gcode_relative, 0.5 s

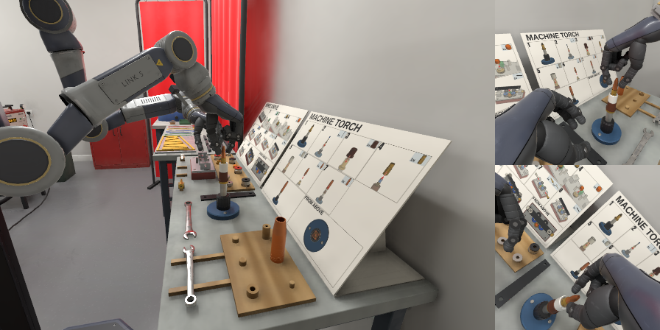R 511 -36 179, -1 1 -100, 96 30 0, 5, tips 14 33 125, 17 62 125, 7 44 72, -10 40 64, -22 40 58. L 479 111 151, -12 -66 -74, -90 39 -20, 25, tips 15 -27 124, 23 -67 126, 6 -67 126, -10 -40 66, -21 -40 59. Base. Camera 432 -605 328, 23 92 -32, 97 -23 4

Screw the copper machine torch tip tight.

T1 G91 G1 X0.0 Y0.0 Z0.0 A0.0 B0.0 C0.0 S0.0
T1 M100 (thumb) 0.4 12.4 -2.1
T1 M100 (index) 1.6 -12.3 -2.2
